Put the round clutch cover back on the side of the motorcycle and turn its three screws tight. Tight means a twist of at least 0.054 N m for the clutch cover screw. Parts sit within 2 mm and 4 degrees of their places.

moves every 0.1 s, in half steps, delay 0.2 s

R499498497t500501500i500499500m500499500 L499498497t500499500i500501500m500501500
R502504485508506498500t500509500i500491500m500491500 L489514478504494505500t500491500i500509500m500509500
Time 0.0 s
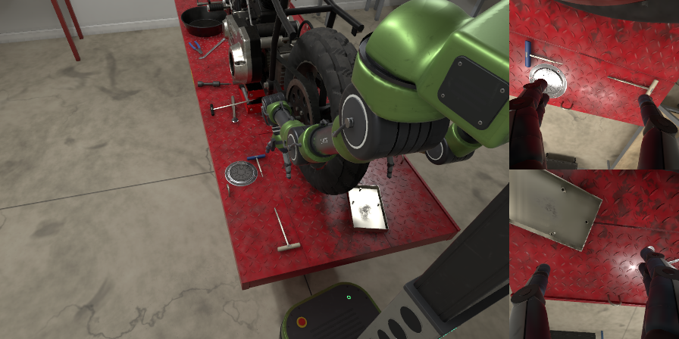C549 R635758486500600500456500590126t500425646i512574647m488574647e646670423 L530740468500600500544500410126t500575645i512426647m488426647e541654405

R504510463520514493500t500512500i500488500m500488500 L473540446508486511500t500488500i500512500m500512500
R508514440533522491500t500508500i500495500m500495500 L459562413513478518500t500489500i500511500m500511500
R511508423540528490500t500508502i500495501m500495501 L454572390515474522500t500489500i500511500m500511500
R513498416542532491500t500502500i500497500m500497500 L455566376518470526500t500489500i500511500m500511500
R518486411541534493500t500509501i500492501m500492501 L459558369518468526500t500489500i500511500m500511500
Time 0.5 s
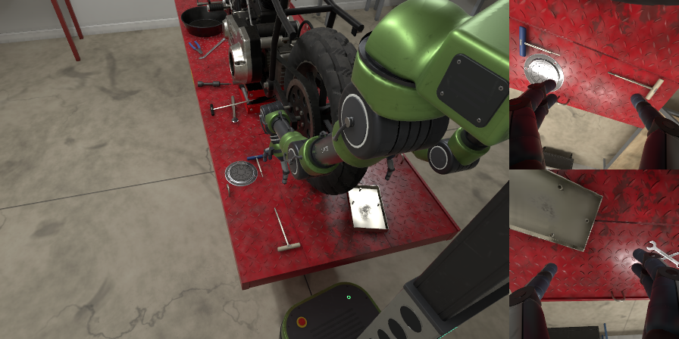C549 R636759481504599510462492592111t500436646i512564647m488564647e648673416 L526746461494600503550505414106t500562646i512439647m488439647e541659397

R522476411541536496500t500521501i500484502m500484502 L464544360518468526500t500489500i500511500m500511500
R527464412540538497500t500498499i500501499m500501499 L466532355518466526500t500489500i500511500m500511500
R529452411539540499500 L474516350519466527500t500489500i500511500m500511500
R531442412537540503500 L481502350520466525500t500489500i500511500m500511500
R534430411537540504500 L489488352519466524500t500489500i500512500m500512500
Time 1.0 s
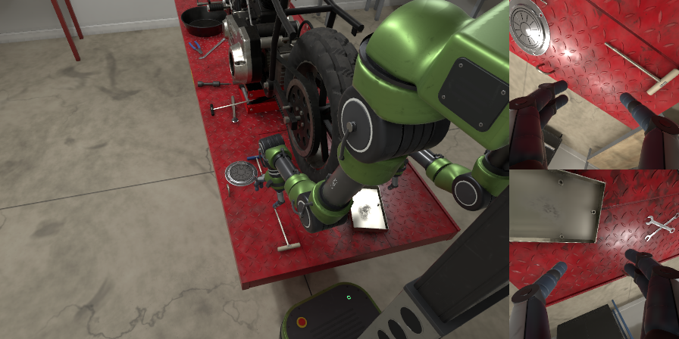C549 R640756466513593534483468593091t500447647i512555648m488555648e656675387 L518756436476597511564524427072t500545646i512456647m488456647e547672368

R534420411536540506500 L493472354519466524500t500489500i500512500m500512500
R534408414535542508500 L499458359519466524500t500491498i500507499m500507499
R535398417533542511500 L503444364518466521500t500496500i500503500m500503500
R537388418532542513500 L508432367518466521500t500492498i500506499m500506499
R536378415531542515500 L513422370519466520500t500485496i500513497m500513497
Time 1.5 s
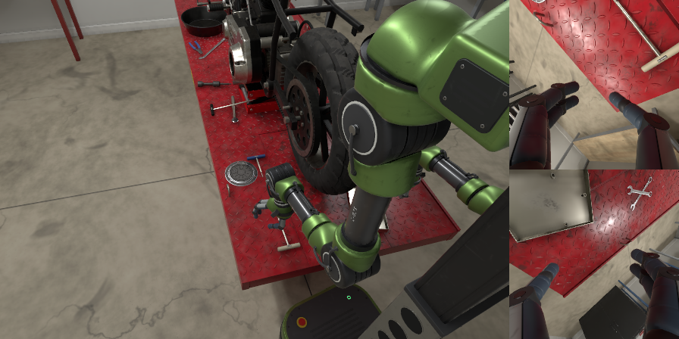C549 R646742450522583551509447584105t500439646i512560647m488560647e667668361 L516752408459590515573543447042t500530645i512471646m488471646e559674336

R529396432524536514500 L517412376519468520500t500501500i500501500m500501500
R518430455 L520402383518468517500i500496501m500496501
R509466480 L523392394518470517500
L526386405516470516500
R500496500 L524404429513476514500
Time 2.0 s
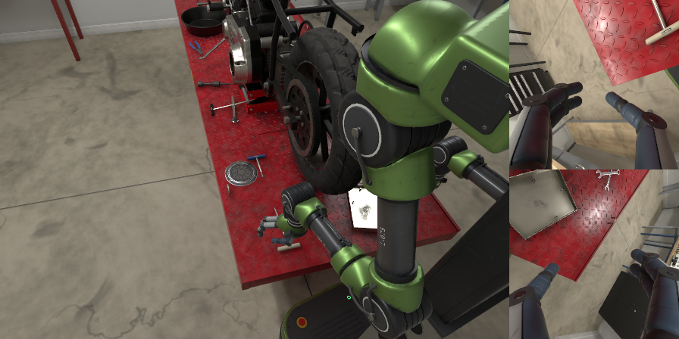C549 R652723436527577558532436570105t500438646i512560647m488560647e679654342 L519736384445582515576557469036t500527645i512474646m488474646e573665309

L515438456509484509500
L507470479
hold
hold
hold
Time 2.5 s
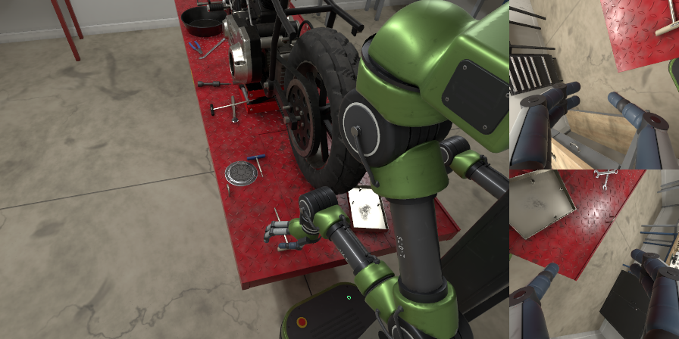C549 R652722436528576558533436569105t500438646i512560647m488560647e681652340 L522722373437577513575564484039t500529645i512472647m488472647e579653292

hold
hold
B499501499
B495509491
B489524478
B483538464
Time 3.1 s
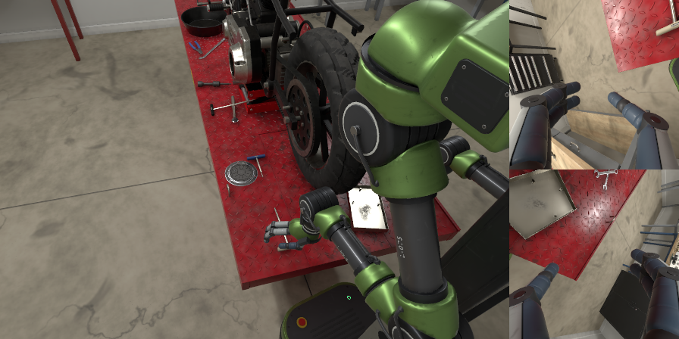C549 R652722436528577558533436569105t500438646i512560647m488560647e681652340 L522722373437577513575564483039t500529645i512472647m488472647e579653291

B479547456
B477549454
B480544459
B485532469
B493516484
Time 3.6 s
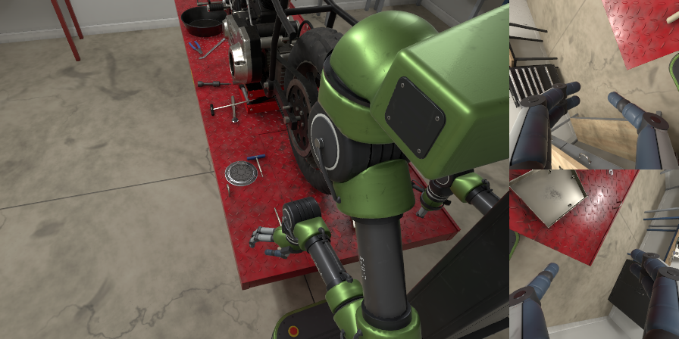C549 R647721409536576554542435563105t500438646i512560647m488560647e662652311 L509722366440577523572564473039t500529645i512472647m488472647e554653278

B498508495
B501512500
B501525500
B500537499
B499548498
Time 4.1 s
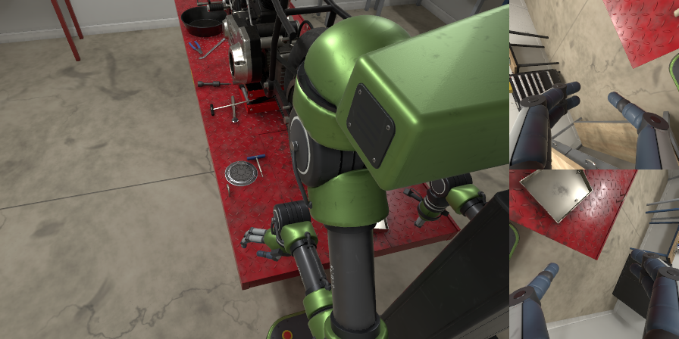C549 R645723406537577552545436562105t500438646i512560647m488560647e654653306 L506721367440576524570565470039t500529645i512472647m488472647e545653276

B499556498
B499562498
B499564498
B499563497
B500560497
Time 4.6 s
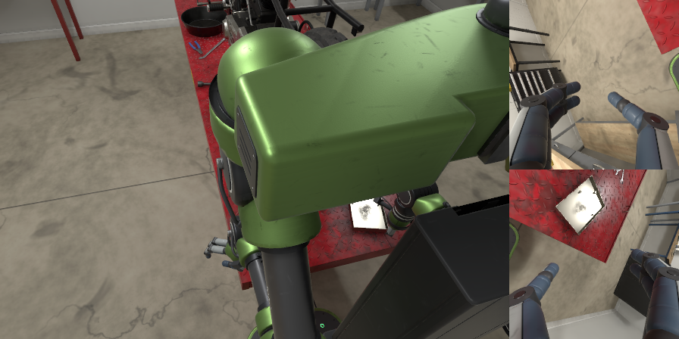C549 R614722395538576552545435562105t500438646i512560647m488560647e625652297 L475722357441577525571564470039t500529645i512472647m488472647e516653267

B500556498
B500549498
B499540498
B500529499
B500518500
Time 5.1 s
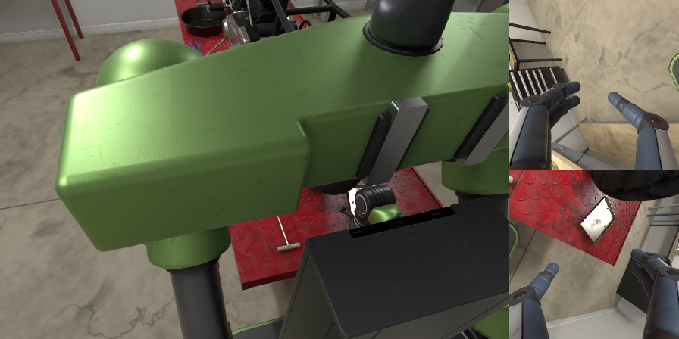C549 R590722388539576552545435561105t500438646i512560647m488560647e602652290 L450722352441577525570564469039t500529645i512472647m488472647e494653261

B500508500
B501507500
B503514500
B505524500
B507534500
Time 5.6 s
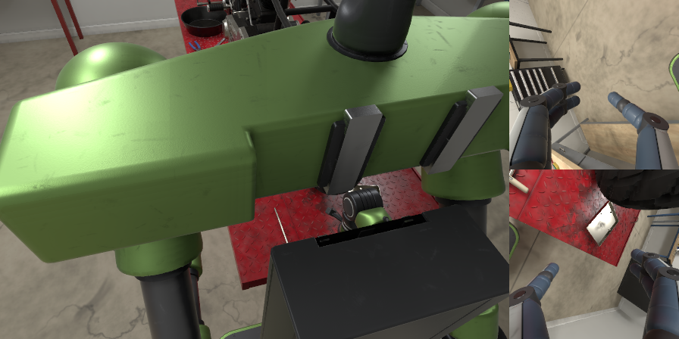C549 R584722387538577552546436561105t500438646i512560647m488560647e592652287 L444721350441576526570565469039t500529645i512472647m488472647e484653259

B509542500
B510550500
B511556500
B512561500
B513564500
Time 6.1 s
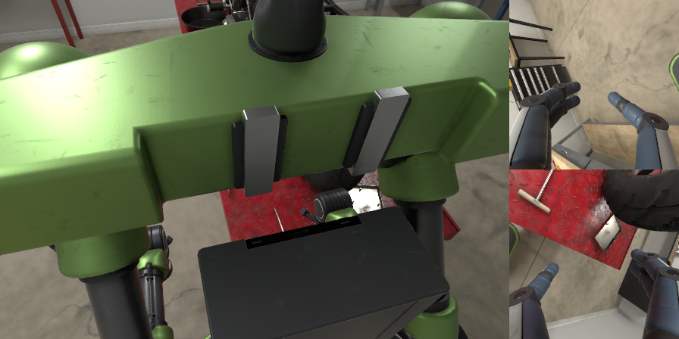C549 R560722385539576552545436561105t500438646i512560647m488560647e570652286 L420722349441577525570564470039t500529645i512472647m488472647e461653258

B514566501
B514568501
B514568500
B514567500
B513564500
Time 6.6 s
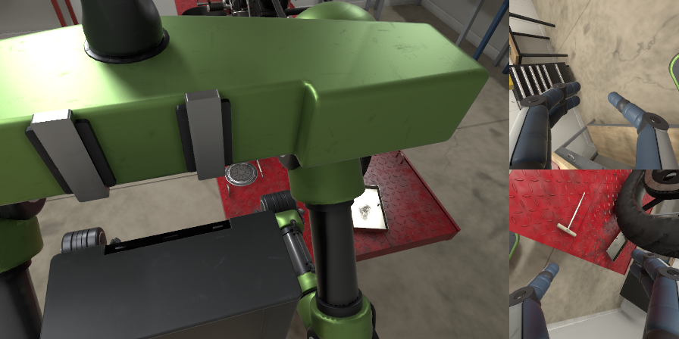C549 R529722384538577552546436561105t500438646i512560647m488560647e542652285 L389722347441577525570564469039t500529645i512472647m488472647e433653256

B512560500
B511555500
B510549501
B508541501
B507533500
